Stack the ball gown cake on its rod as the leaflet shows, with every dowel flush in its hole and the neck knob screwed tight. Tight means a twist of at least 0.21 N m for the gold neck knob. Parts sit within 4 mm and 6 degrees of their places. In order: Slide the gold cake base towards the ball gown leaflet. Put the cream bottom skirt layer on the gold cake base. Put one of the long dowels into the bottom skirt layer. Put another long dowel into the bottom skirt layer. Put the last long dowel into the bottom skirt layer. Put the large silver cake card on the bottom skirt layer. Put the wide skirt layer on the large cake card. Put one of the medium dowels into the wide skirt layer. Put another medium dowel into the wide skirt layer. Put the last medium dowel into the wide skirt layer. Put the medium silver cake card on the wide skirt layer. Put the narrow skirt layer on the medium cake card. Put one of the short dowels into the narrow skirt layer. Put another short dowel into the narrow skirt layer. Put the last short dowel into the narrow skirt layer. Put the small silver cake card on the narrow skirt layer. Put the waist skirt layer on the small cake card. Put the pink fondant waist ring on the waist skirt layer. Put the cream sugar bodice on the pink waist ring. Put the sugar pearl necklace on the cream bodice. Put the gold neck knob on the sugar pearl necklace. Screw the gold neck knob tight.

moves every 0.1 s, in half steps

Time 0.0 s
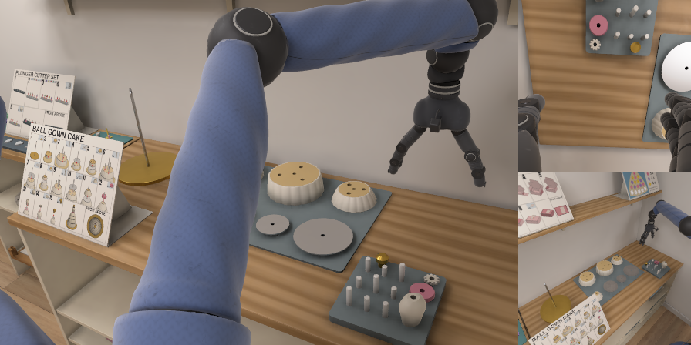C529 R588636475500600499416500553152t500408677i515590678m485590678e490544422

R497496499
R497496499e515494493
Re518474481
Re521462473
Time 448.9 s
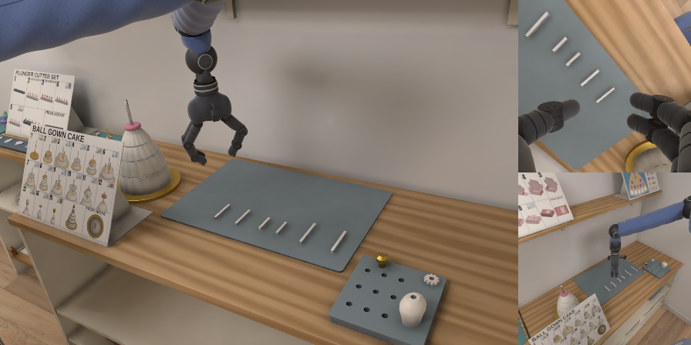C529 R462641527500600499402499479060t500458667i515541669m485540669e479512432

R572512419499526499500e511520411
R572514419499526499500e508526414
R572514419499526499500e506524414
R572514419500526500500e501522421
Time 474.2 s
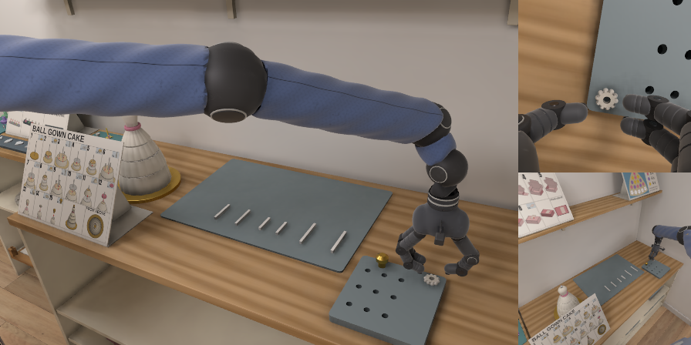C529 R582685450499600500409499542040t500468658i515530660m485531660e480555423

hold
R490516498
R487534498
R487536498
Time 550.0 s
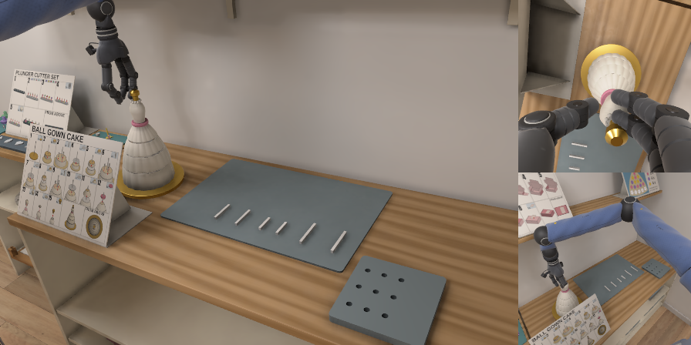C529 R385615598499600500538500592016t500481677i515517678m485521679e442509508

hold
hold
hold
hold
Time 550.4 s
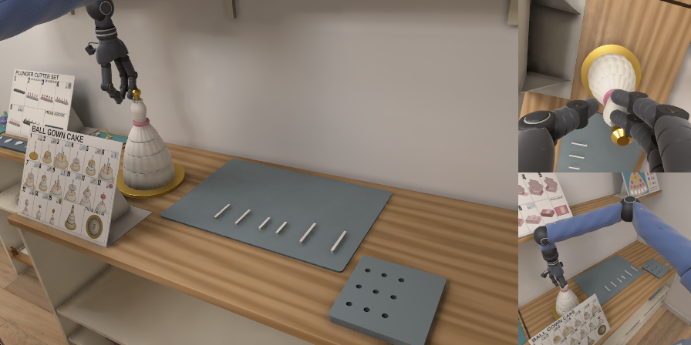C529 R385615598499600500538500592015t500481677i515517678m485518678e442509508

Rm500498500
R501500496
R500500497e496488501
R499502499e491478503
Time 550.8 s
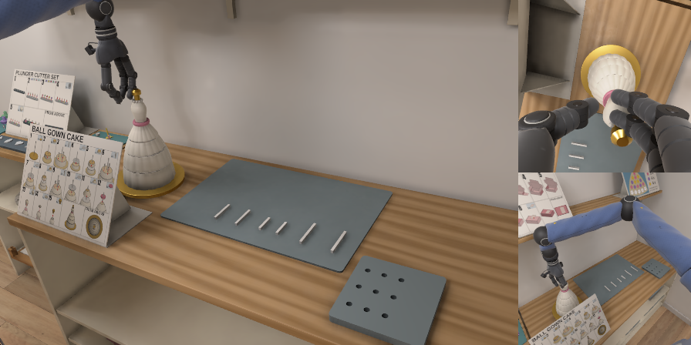C529 R385615598499600500538500592014t500481677i515517678m485518678e442508508

R496502499e490480504
R494502500m500498499e489486508
R494502500e487486510
R494502500e486482508
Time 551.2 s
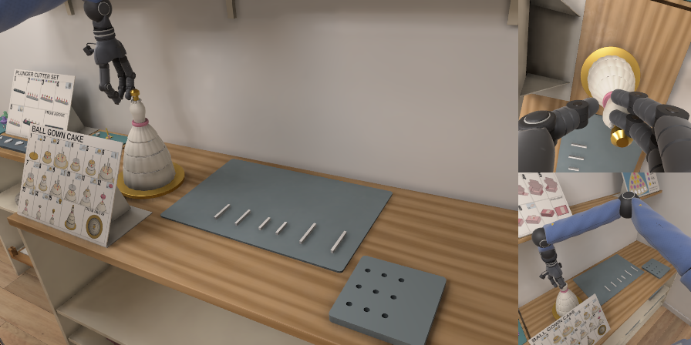C529 R383615599499600500538500592014t500481677i515517678m485517678e439503509

R492502500e486484508
R492502500e487490510
R493500501e490496510
R493500501e491500508
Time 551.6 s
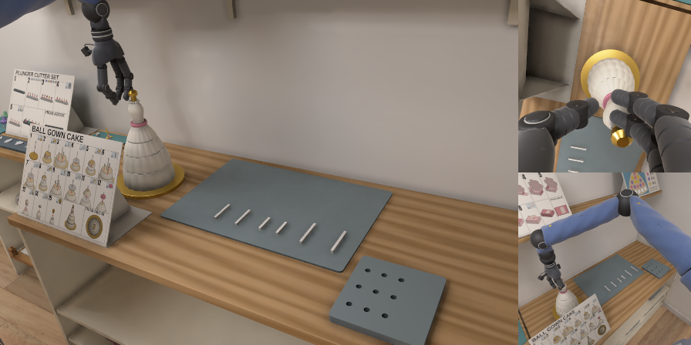C529 R381616600499600500538500592014t500481677i515517678m485518678e436500511

R494500500
R494498500
R496498499
R496500499
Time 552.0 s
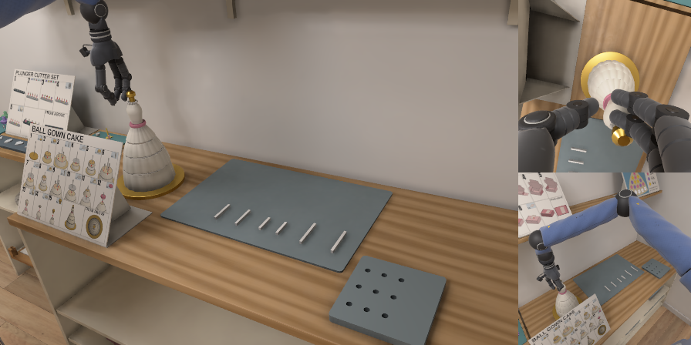C529 R379616601499600500538500592014t500481677i515517678m485518678e435500512

R497498500
R497498500m500497499
R494496500
R490492501
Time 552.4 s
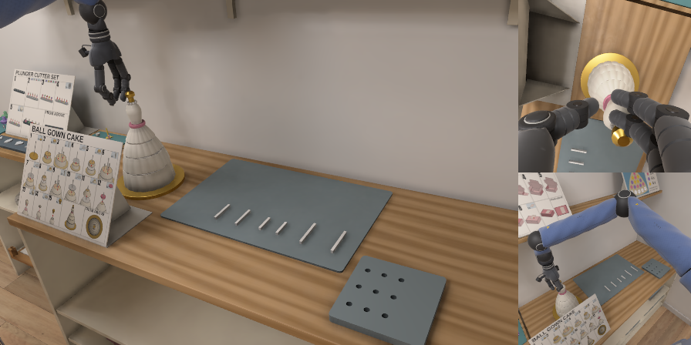C529 R378617602499600500539500592014t500481677i515517678m485517678e434500513

R486490503
R486490503m500498500
R489494503m500500501
Rm500502501
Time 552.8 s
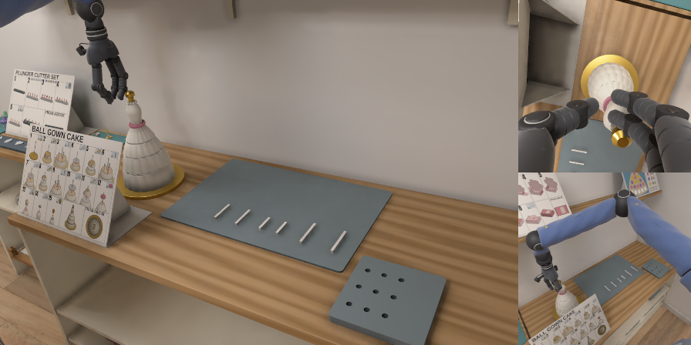C529 R376615602499600500539500592013t500481677i515517678m485516678e433500514

Rm500502500
R496498499
Rt500496500i500505500m500505500
Rt500487500i500513500m500513500
Rt500480500i500520500m500521500
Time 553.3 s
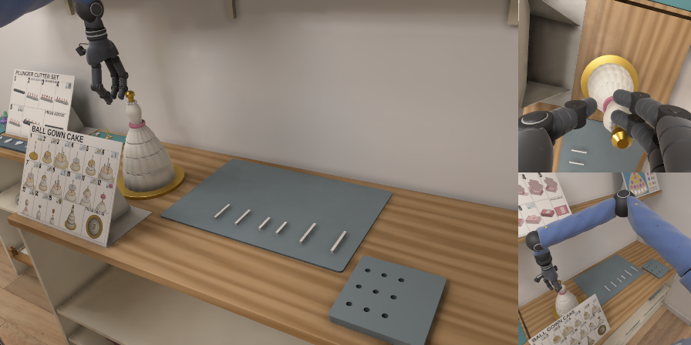C529 R376615602499600500539500592024t500476677i515522678m485522678e433500514

Rt500482500i500518500m500519500
hold
hold
hold
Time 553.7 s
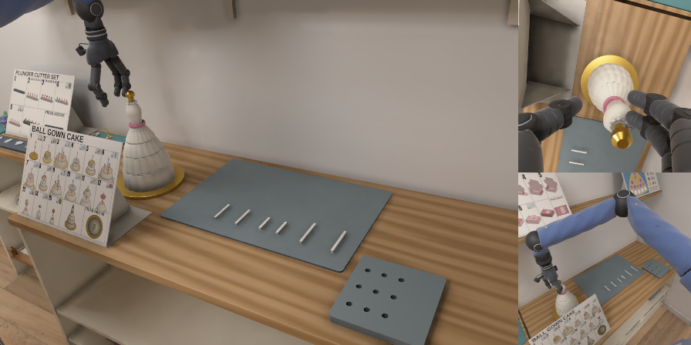C529 R376615602499600500539500592060t500458677i515540678m485541678e433500514

hold
R500498500500498500500
R506498506500488500500
R511496509501478499500
R514496509500470497500
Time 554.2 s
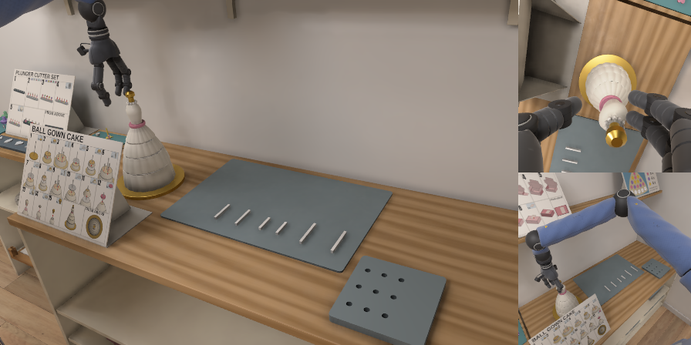C529 R378615603499600500531500595060t500458677i515540678m485541678e433499514

R517498506499466499500e494492503
R515498504500464500500e497490500
R516496502500462500500e500486494
R516496496501462499500
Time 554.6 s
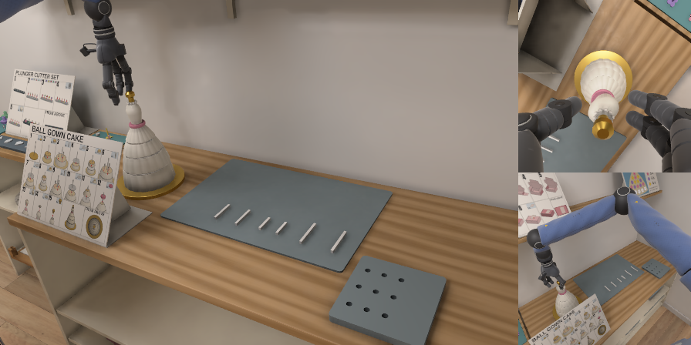C529 R381615605499600500508500600060t500458677i515540678m485541678e432496514

R514496495501464499500
R514498495500464500500
R514498495500464500500
R513496496499464499500
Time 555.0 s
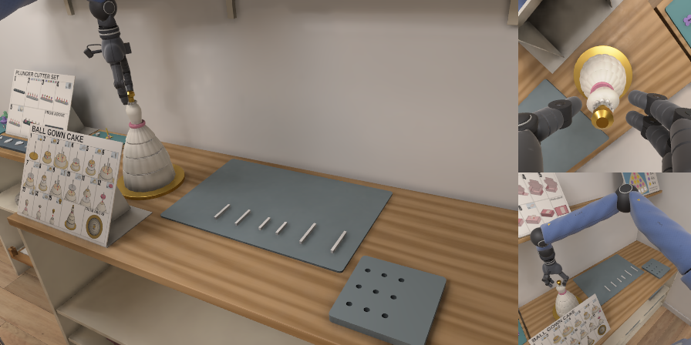C529 R385615604499600500480500598060t500458677i515540678m485541678e433494511

R513496496499464499500
R511496497501466499500e499488496
R511498495501470499500
R507496496500476500500
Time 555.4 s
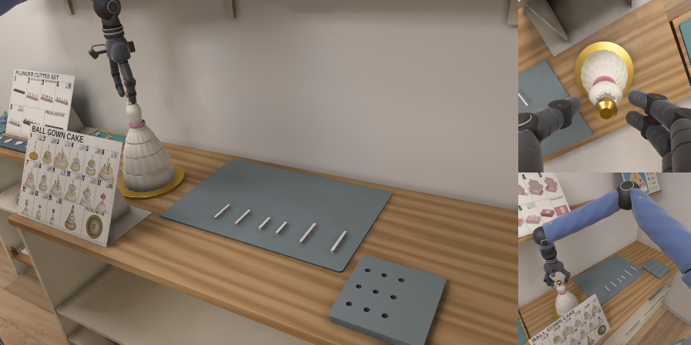C529 R389615603500600500453500588060t500458677i515540678m485541678e433490510

R504498499500484500500
hold
hold
R496496499
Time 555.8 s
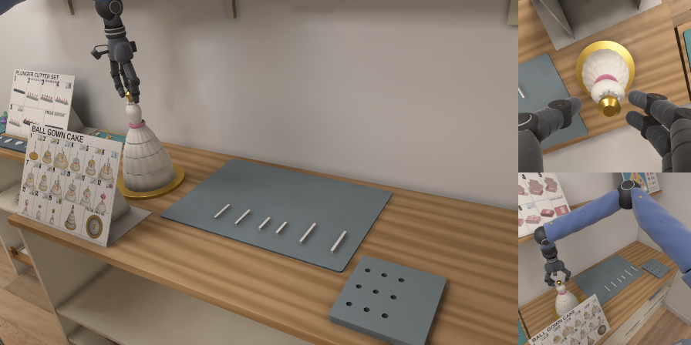C529 R390615603499600500447499585060t500458677i515540678m485541678e434490510

hold
hold
Rt500501500i500499500m500499500
R496498501t500510500i500491500m500491500
Rt500513500i500488500m500488500
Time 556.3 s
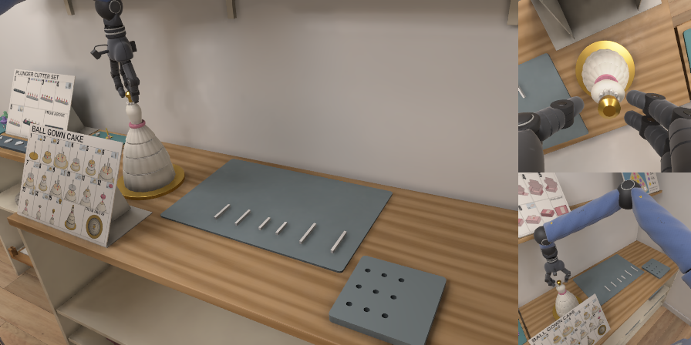C529 R390615603499600500447499585050t500464677i515536678m485536678e434490510

Rt500513500i500488500m500488500
Rt500513500i500488500m500488500
Rt500508500i500488500m500488500
Rt500506500i500495500m500494500
